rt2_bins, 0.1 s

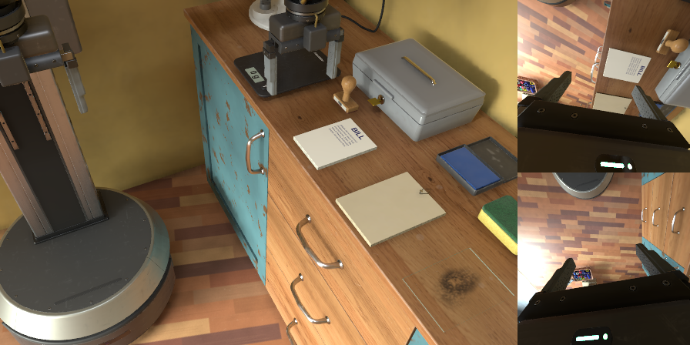R 451 78 499, 0 0 -100, 0 100 0, 110. L 412 511 400, 6 0 -100, 1 100 0, 110. Camera 1022 131 904, -62 30 -72, 43 90 0

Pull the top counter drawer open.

0 128 128 128 128 128 128 0 128 124 120 128 113 126 0
